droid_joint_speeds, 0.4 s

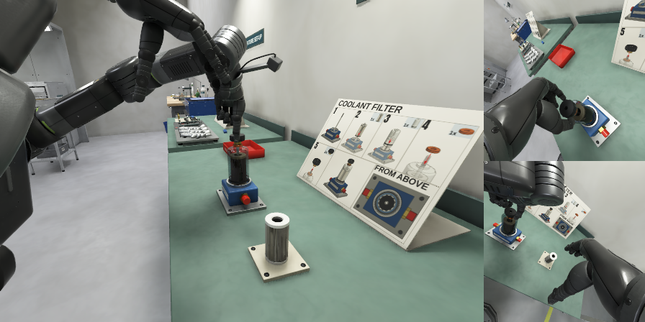R joints 123 32 -59 100 82 -115 62, 461 -137 1169, 0 0 -100, 100 0 0, 96, tips 15 -12 123, 21 106 124, 4 106 125, -13 107 122, -28 104 102. L joints 126 1 -102 52 83 -115 112, 607 91 1047, -1 0 -100, -29 -96 0, 27, tips 14 -17 124, 15 -76 126, 6 -43 74, -10 -40 66, -22 -40 59. Torso joints 182. Camera 440 -517 1183, 27 91 -32, 96 -29 -3

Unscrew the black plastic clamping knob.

[0.00, 0.00, 0.00, 0.00, 0.00, 0.00, 0.00, 0.00, 0.000, 0.000, 0.000, 0.000, 0.000, 0.000, 0.000, 0.000, 0.000, 0.000, 0.000, 0.000, 0.000, 0.000, 0.000, 0.05, -0.01, -0.10, 0.01, 0.10, 0.05, 0.01, 0.72, 0.000, 0.000, 0.000, 0.000, 0.000, 0.000, 0.000, 0.000, 0.000, 0.000, 0.000, 0.000, 0.000, 0.000, 0.000, 0.000]
